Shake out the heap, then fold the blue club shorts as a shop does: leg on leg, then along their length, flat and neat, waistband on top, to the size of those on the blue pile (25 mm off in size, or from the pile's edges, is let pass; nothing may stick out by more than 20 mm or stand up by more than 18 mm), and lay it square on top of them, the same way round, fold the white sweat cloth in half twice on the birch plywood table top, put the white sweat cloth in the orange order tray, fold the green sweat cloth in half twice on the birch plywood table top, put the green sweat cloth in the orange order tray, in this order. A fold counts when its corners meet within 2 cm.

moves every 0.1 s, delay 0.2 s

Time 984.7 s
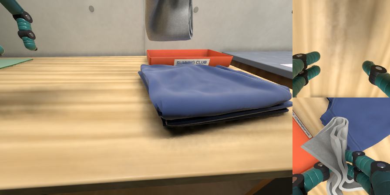C532 R517478343503600504454505411005t500486645i512507648m488508648e572424292 L439505304508600494491506599062t500540646i512461647m488461647e372451266 E500532

hold
hold
hold
hold
hold
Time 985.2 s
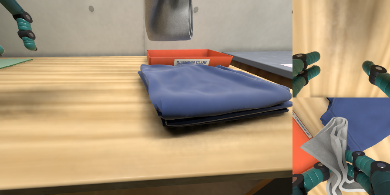C532 R517478343503600504454505411005t500486645i512507648m488508648e572424292 L438505304508600494491506599062t500540646i512461647m488461647e372451266 E500532

hold
hold
hold
hold
hold
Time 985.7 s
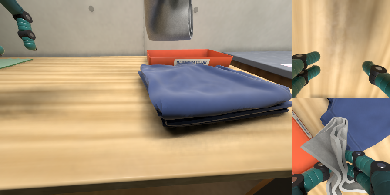C532 R517478343503600504454505411005t500486645i512507648m488508648e572424292 L438505304508600494491506599062t500540646i512461647m488461647e372451266 E500532

hold
hold
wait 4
B501501501
B505506505
B512514511
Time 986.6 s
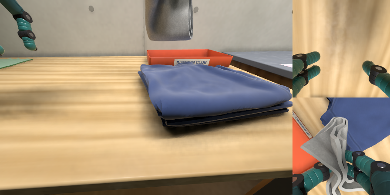C532 R517478343503600504454505411005t500486645i512507648m488508648e571424292 L438505304508600494491506599062t500540646i512461647m488461647e372451266 E500532

B518521516
B520525518
B518522516
B512514511
hold
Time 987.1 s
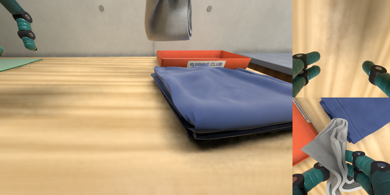C532 R512479348503600504456505410005t500486645i512507648m488508648e567424299 L434506307508600494489506599062t500540646i512461647m488461647e368451267 E500532

hold
hold
hold
hold
hold
